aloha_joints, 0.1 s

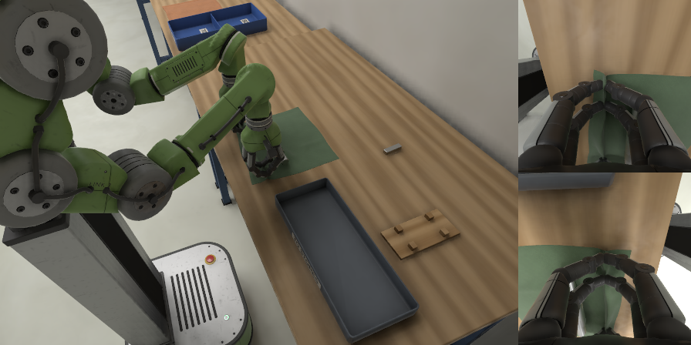R joints -28 -36 67 72 133 129 -19, 367 -43 881, 0 0 -100, -100 -1 0, 0, tips 19 -5 144, 18 4 144, -18 4 143, -18 -5 143. L joints -10 -31 44 97 124 142 -46, 365 151 881, 0 1 -100, 100 1 0, 0, tips 18 5 147, 18 -9 146, -18 -8 147, -18 6 147. Torso joints 775. Base. Camera 203 -609 1498, 18 66 -73, 94 -34 -8
[-0.168, -0.534, 0.767, 1.690, 2.163, 2.483, -0.800, 0.00, 0.018, 0.005, 0.147, 0.018, -0.009, 0.146, -0.018, -0.008, 0.147, -0.018, 0.006, 0.147, -0.495, -0.624, 1.163, 1.262, 2.328, 2.258, -0.328, 0.00, 0.019, -0.005, 0.144, 0.018, 0.004, 0.144, -0.018, 0.004, 0.143, -0.018, -0.005, 0.143, 0.775, 0.000, 0.000, 0.000]

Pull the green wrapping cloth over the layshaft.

[-0.168, -0.539, 0.807, 1.673, 2.130, 2.525, -0.833, 0.00, 0.018, -0.028, 0.123, 0.018, 0.036, 0.112, -0.018, 0.037, 0.111, -0.018, -0.039, 0.110, -0.490, -0.623, 1.192, 1.250, 2.306, 2.292, -0.355, 0.00, 0.018, 0.020, 0.127, 0.018, -0.032, 0.115, -0.018, -0.032, 0.115, -0.018, 0.032, 0.115, 0.775, 0.000, 0.000, 0.000]
